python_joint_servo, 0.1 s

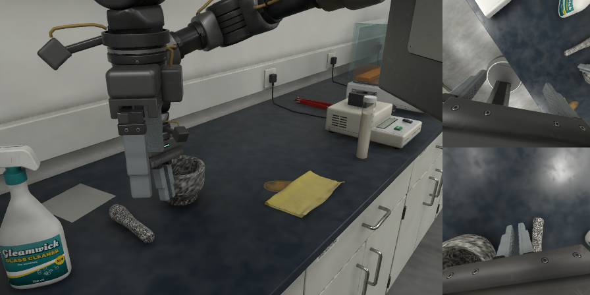R joints 66 49 -86 84 -74 1 154, 476 -358 890, -14 21 -97, 52 85 11, 10. L joints 120 -13 -121 95 -49 25 -161, 453 -60 1107, 0 0 -100, 0 -100 0, 110. Torso joints 858. Camera 381 339 1293, -3 -92 -39, -100 4 -1
right.servo_j([1.157, 0.857, -1.502, 1.474, -1.296, 0.013, 2.685])
right.gripper.move(0.010)
left.servo_j([2.088, -0.229, -2.116, 1.662, -0.861, 0.445, -2.801])
left.gripper.move(0.110)
torso.move(0.858)

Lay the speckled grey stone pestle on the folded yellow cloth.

right.servo_j([1.215, 0.786, -1.553, 1.372, -1.289, -0.018, 2.748])
right.gripper.move(0.030)
left.servo_j([2.089, -0.227, -2.117, 1.661, -0.861, 0.447, -2.803])
